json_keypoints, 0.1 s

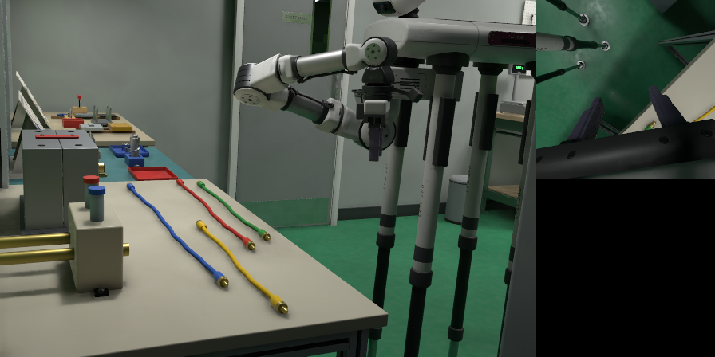R 315 302 1074, -5 2 -100, 37 93 0, 66. Base. Camera 698 1577 1281, -11 -97 -21, -99 10 6
{"arm": {"points": [321.2, 299.2, 1193.6, 299.0, 262.2, 1073.7, 330.6, 342.3, 1074.0]}, "base": [0.0, 0.0, 0.000]}

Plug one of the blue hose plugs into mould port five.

{"arm": {"points": [368.2, 260.8, 1185.2, 342.3, 247.0, 1065.8, 375.9, 289.2, 1065.8]}, "base": [0.0, -0.1, 0.000]}
